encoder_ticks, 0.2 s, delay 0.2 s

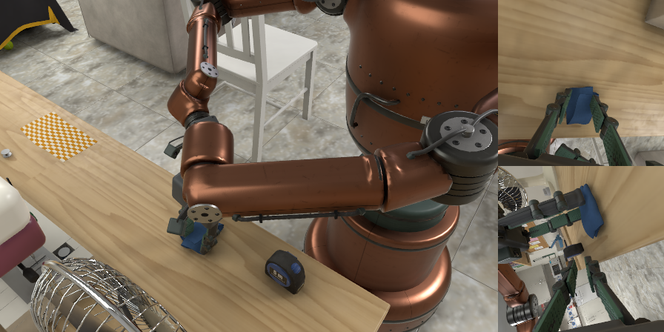R joints 7 73 -13 126 123 -28 30, 534 -200 803, 41 86 -29, -13 -26 -96, 19. L joints 96 8 -73 42 -86 76 -133, 643 -213 780, -1 -22 -98, -7 -97 22, 41. Torso joints 257. Camera 971 173 1466, -56 -43 -71, -61 80 -1
2131,2875,1898,3487,3443,1731,2392,19,3141,2136,1219,2521,1066,2917,537,41,257

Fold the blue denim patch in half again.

2130,2875,1899,3486,3443,1731,2392,19,3143,2134,1212,2519,1062,2924,539,33,257
